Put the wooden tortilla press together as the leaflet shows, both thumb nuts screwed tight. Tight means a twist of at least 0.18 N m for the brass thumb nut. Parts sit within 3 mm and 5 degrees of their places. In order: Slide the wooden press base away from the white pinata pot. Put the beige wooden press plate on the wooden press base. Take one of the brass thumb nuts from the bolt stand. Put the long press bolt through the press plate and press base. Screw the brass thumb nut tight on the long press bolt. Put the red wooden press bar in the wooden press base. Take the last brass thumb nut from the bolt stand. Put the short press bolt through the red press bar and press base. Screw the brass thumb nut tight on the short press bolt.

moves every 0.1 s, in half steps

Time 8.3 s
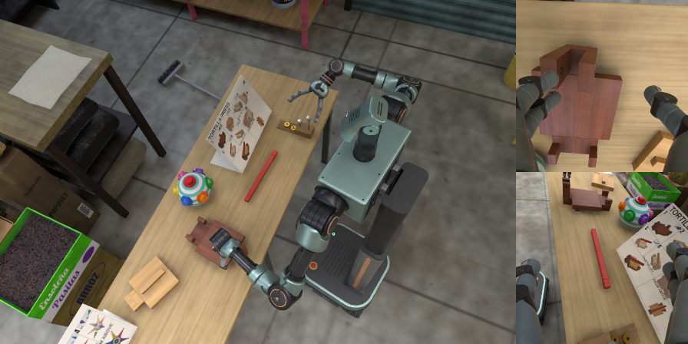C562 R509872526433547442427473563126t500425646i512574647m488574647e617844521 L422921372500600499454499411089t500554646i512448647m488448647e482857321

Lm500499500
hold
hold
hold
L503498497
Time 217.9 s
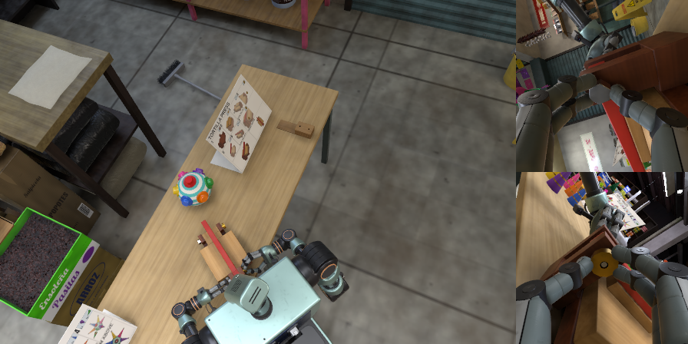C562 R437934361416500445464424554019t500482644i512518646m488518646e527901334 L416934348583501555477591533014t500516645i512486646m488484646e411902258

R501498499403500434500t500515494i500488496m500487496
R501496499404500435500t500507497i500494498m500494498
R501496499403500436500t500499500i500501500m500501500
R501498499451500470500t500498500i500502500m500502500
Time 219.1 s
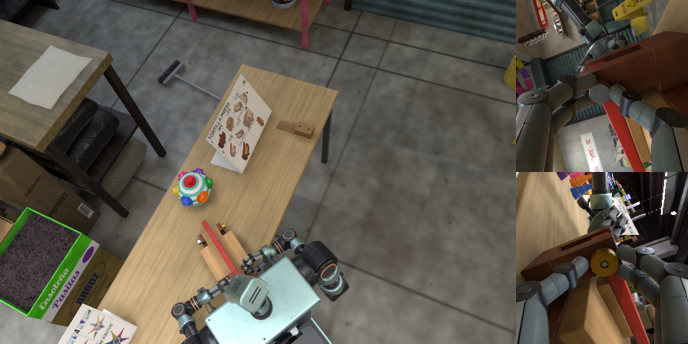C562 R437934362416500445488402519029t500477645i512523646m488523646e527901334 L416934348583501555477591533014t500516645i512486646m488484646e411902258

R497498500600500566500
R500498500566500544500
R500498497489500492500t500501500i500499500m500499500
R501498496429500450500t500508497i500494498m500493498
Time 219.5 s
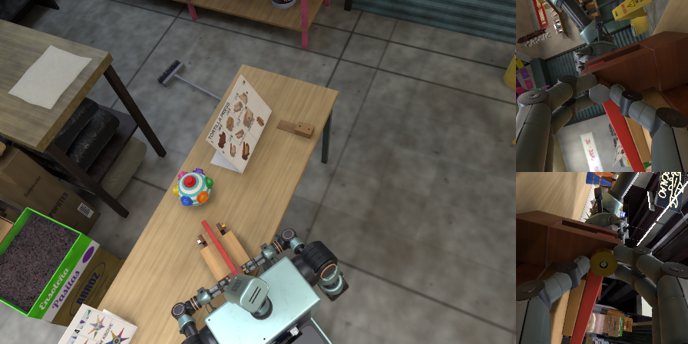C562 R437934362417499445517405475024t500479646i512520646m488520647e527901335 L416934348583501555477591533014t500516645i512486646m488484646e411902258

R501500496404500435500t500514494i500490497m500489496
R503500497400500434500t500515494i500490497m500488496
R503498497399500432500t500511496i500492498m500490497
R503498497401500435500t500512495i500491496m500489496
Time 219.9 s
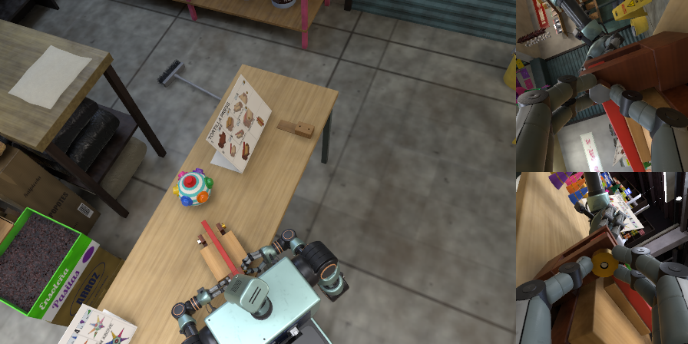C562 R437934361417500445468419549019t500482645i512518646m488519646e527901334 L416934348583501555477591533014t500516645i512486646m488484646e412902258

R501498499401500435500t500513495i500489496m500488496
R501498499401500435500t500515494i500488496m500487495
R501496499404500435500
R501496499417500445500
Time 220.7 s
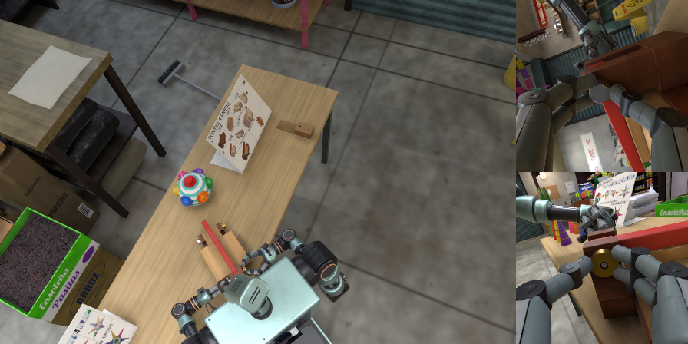C562 R437933361416500445446516582019t500482645i512518646m488518646e527901334 L416934348583501555477591533014t500516645i512486646m488484646e411902258

Rt500509496i500493497m500492497
R501500499507500504500t500502499i500498499m500498499
R501500499534500522500t500499500i500501500m500501500 L500498497494500494500
R501500499561500540500t500498500i500502500m500502500 L500498497486500489500i500515494
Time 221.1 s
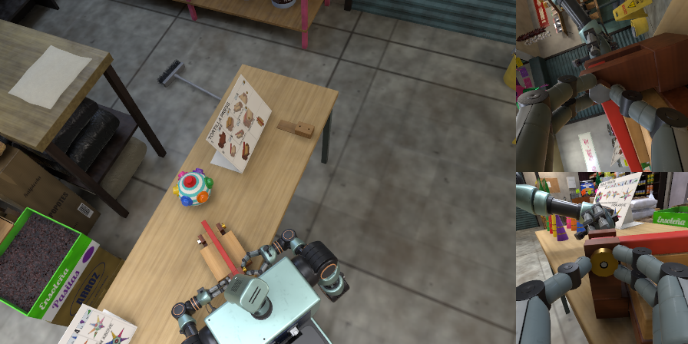C562 R437934361416500445445498584022t500480645i512520646m488520646e527901334 L416934348583501555479593531014t500516645i512486646m488484646e411902258

R501500499576500551500t500497500i500503500m500504500 L500498497481500488500
R501500499581498554500 L500498497480500486500
R500500497580500553500t500498500i500502500 L500498497480498486500
R499500499581500554500t500499500 L499498496480498486500
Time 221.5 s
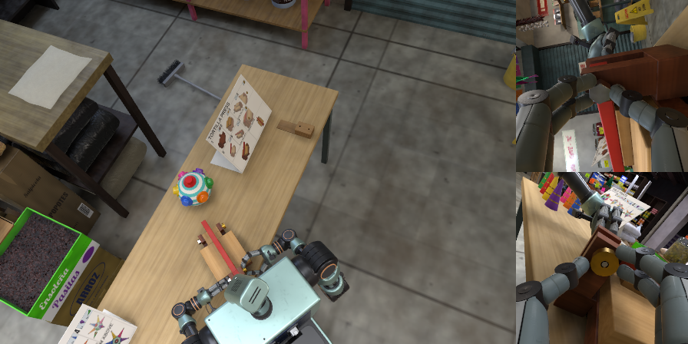C562 R437934361416500445455442568028t500478645i512522646m488523646e527901334 L416934348583501555486597519014t500516645i512486646m488484646e412902258

R500500500581500554500t500499500 L499498496481500488500
R500500500580500553500t500503501i500497501m500497501 L499498496483500486500
R500498500580500553500t500510501i500489501m500489501 L499498496481500485500
R499498499574500550500m500488500 L499498496483500486500
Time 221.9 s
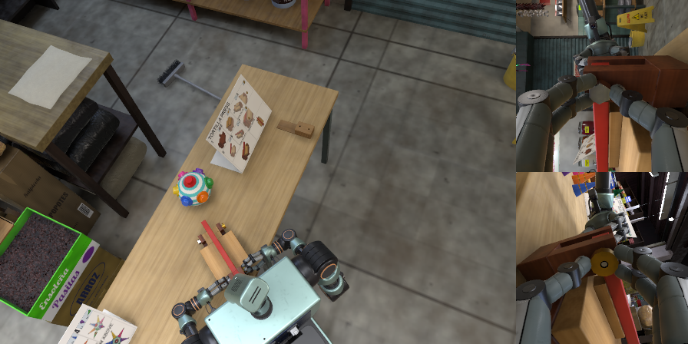C562 R437934362416500445491401513021t500481646i512519648m488519648e527901334 L416934348583501555497600504014t500516645i512486646m488484646e412902258

R499498499549500533500t500501499i500499499m500499499 L499498496489500492500
Rt500510493i500493495m500493495
Rt500520488i500486492m500486492
R500500497497500497500t500524487i500482492m500482492
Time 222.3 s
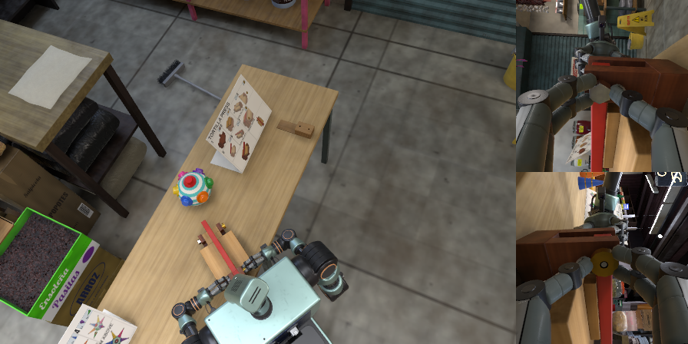C562 R436934362416499445501400500019t500482644i512518646m488518646e527901334 L416934348583501555499600500014t500516645i512486646m488484646e412902258

R503498497476500482500t500525489i500481493m500481493 L500498497506500503500
R504498499450500465500t500524489i500481493 L500498497513500507500
R504498499436500457500t500521490i500483494m500483494 L499498499516500510500
R503498497434500456500t500522489i500482493m500482493 L499498499517498511500
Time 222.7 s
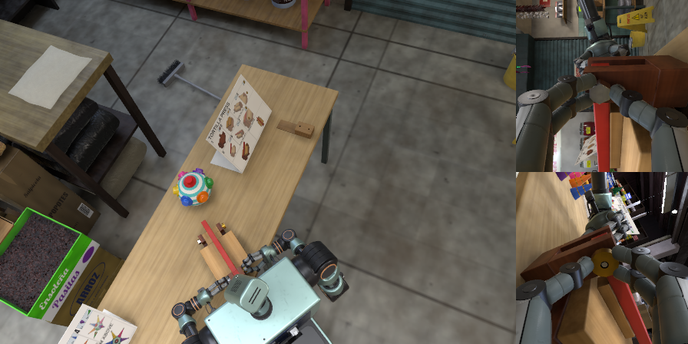C562 R437934361416500445477409535018t500483644i512518646m488518646e527901334 L417934348584501555494599508014t500516645i512486646m488484646e412902258

R503498497434500456500t500523488i500481492m500481492 L499498499517498511500
R501498499433500457500t500521490i500483493m500482493 L499500499517500511500
R503498500431500456500t500516494i500487496m500487496 L499500499519500512500
R503498500433500454500t500518492i500485495m500485495 L499498499519498512500
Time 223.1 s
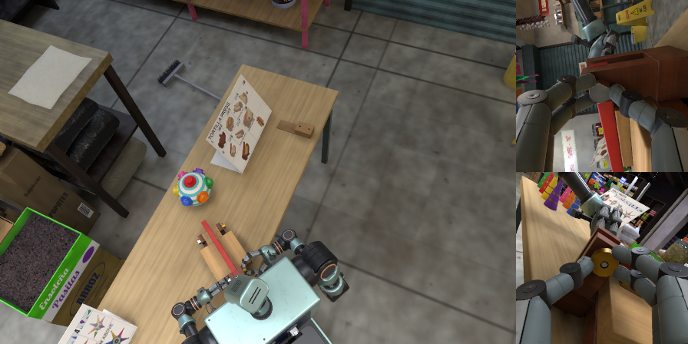C562 R437934361416500445454447571018t500483644i512518646m488518646e527901334 L416934348583501555486597519014t500516645i512485646m488484646e411902258

R501498499433498454500t500521490i500483493m500483493 L500498497519498512500
R501498499434500456500t500524488i500481492m500481492 L500500497519500512500
R503498500433500454500 L500500497519500512500
R503500500436500457500 L500500497517500511500i500518493
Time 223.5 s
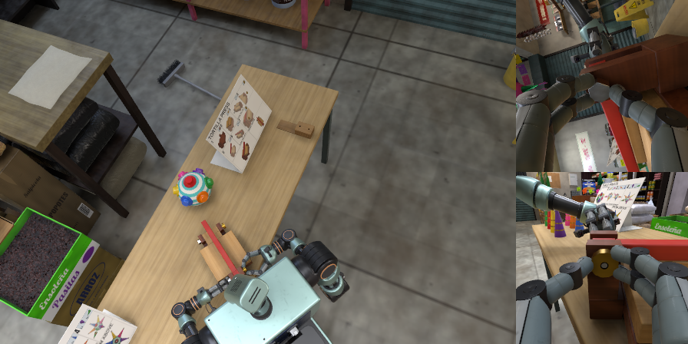C562 R437933361416500445445494583018t500483644i512517646m488518646e527901334 L416934348583500555480593529014t500516645i512484646m488485646e411902259

R503500500460500472500i500483493
L501500496504500504500
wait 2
Rt500513495i500491497m500489497
Rt500499500i500499500m500499500
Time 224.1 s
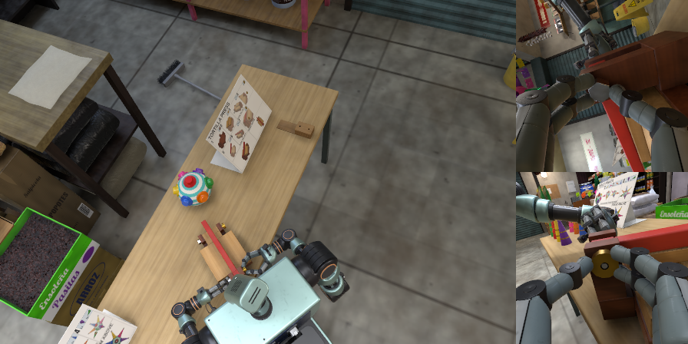C562 R437933361417500445446514583019t500482645i512517646m488519646e528901334 L416934348583500555478592533014t500516645i512484646m488485646e411902259

Rt500498500i500501500m500501500
Rt500498500i500503500m500503500
Rt500498500i500504500m500504500
Rt500496500i500505500m500504500
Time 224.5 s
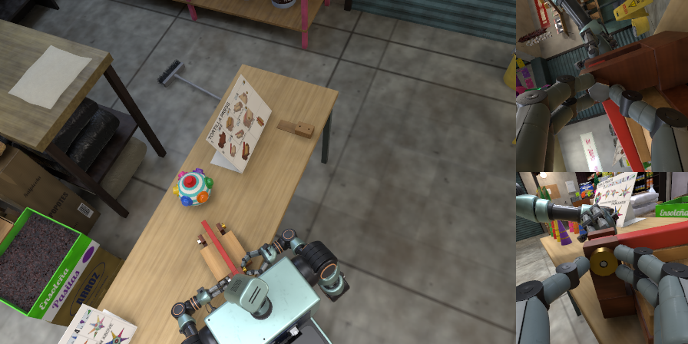C562 R437933361416500445446516583026t500478645i512521646m488523646e528901334 L416934348583500555478592533014t500516645i512484646m488485646e411902259

Rt500495500i500505500
Rm500502500
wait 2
Lt500487495i500510497m500510496
Lt500499500i500501500m500501500
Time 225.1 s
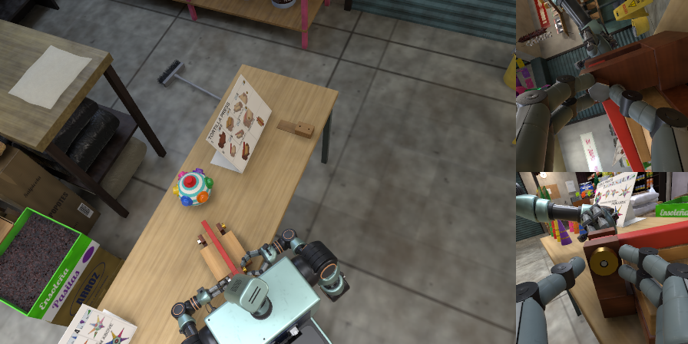C562 R437933361417500445446516582034t500474645i512525646m488525647e528901334 L416934348583500555478592533014t500516645i512484646m488485646e411902259

Lt500502500i500499500m500499500
Lt500503500i500497500m500498500
Lt500503499i500496499m500497499
Lt500504500i500495500m500496500
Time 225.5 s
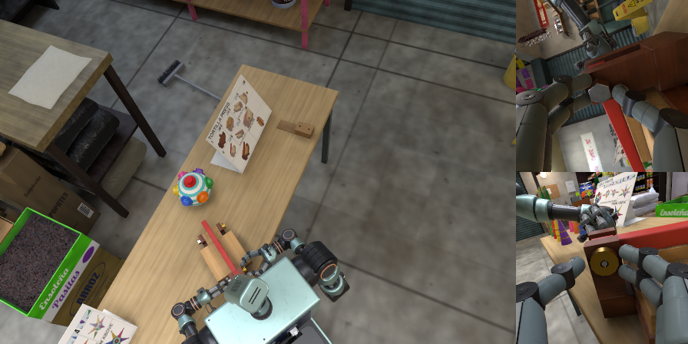C562 R437933361417500445446516582034t500474645i512525646m488525647e528901334 L416934348583501555477591533021t500519645i512481646m488481646e411902258

Lt500504500m500495500
hold
hold
L500496500t500501500i500499500
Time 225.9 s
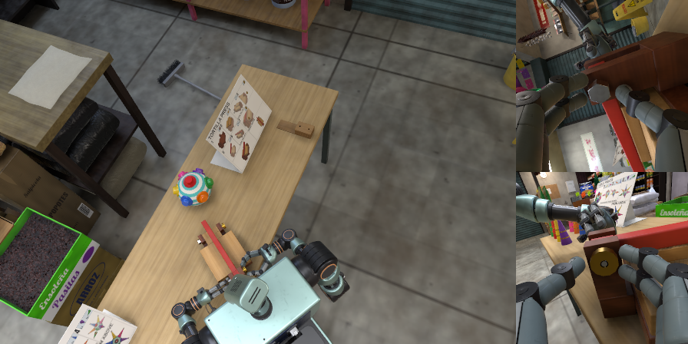C562 R437933361417500445446516583034t500474645i512525646m488525647e528901334 L416934348583501555477591533029t500523645i512478646m488477646e411902258

L499496499
R501498499
R511496505 L491496492m500501500
R527492515 L477492481
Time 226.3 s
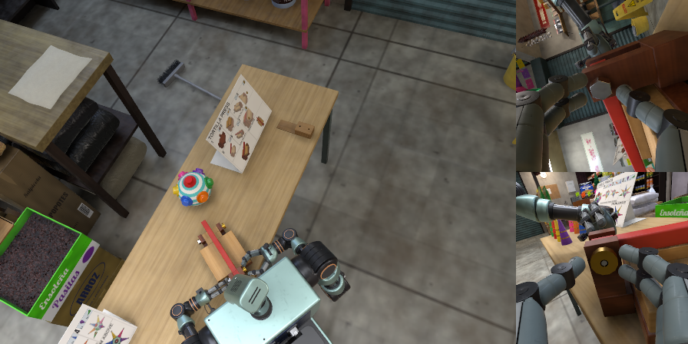C562 R438933362417500445446516583034t500474645i512525646m488525647e528901334 L415934347583501555477591534030t500524645i512477646m488477646e411902258

R536476521 L467476474
R536454521 L467454474
R530434518 L473436479
R523422514 L480422483
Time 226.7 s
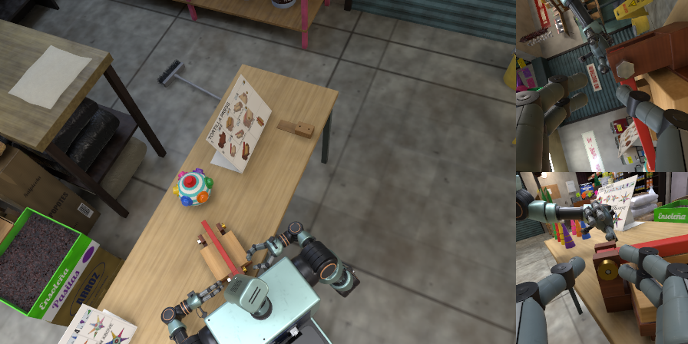C562 R445923367417501445446516583034t500474645i512525646m488525647e538898338 L408923342583501555477591533029t500524645i512477646m488477646e405900251

R516416510 L486416489
R513412507 L489412492
R509430503 L494432494
R503466500 L499466496
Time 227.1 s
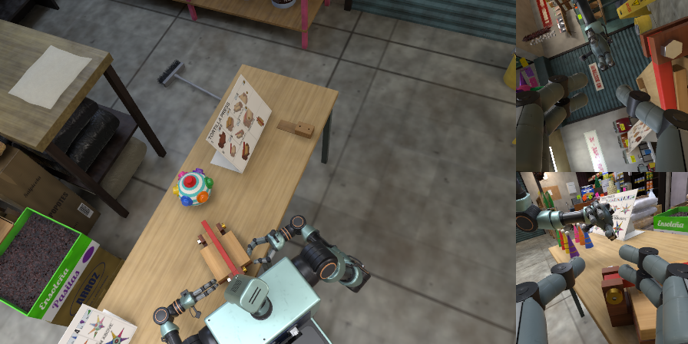C562 R447907368417501445446515583034t500474645i512525646m488525647e547894341 L406908341583501555477591533029t500524645i512477646m488477646e400897243

R501492499
hold
hold
hold
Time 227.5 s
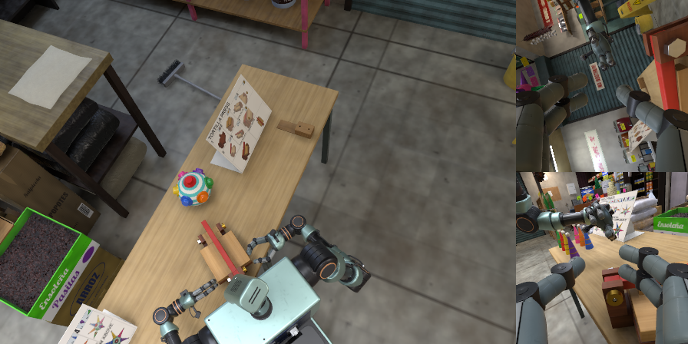C562 R447907368417501445446516583034t500474645i512525646m488525647e548894341 L406908341583501555477591533029t500524645i512477646m488477646e400897243

R501498499
hold
hold
hold
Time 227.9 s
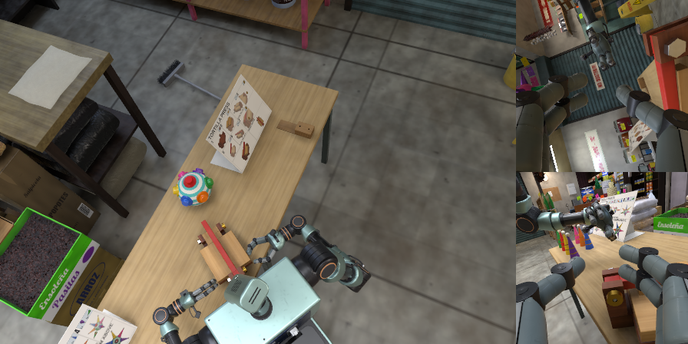C562 R447907368417500445446516583034t500474645i512525646m488525647e548894341 L406908341583501555477591533029t500524645i512477646m488477646e400897243

hold
hold
hold
hold
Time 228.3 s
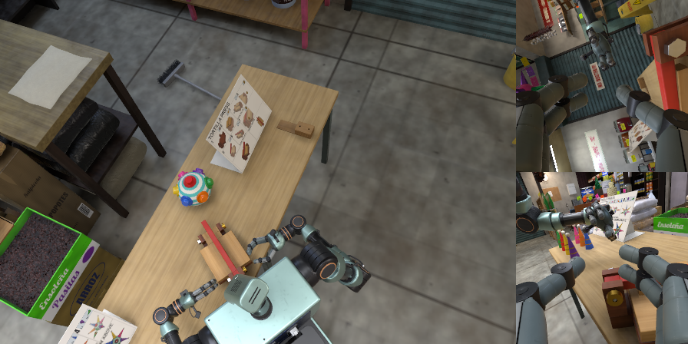C562 R447907368417500445446516583034t500474645i512525646m488525647e548894341 L406908341583501555477591533029t500524645i512477646m488477646e400897243

done
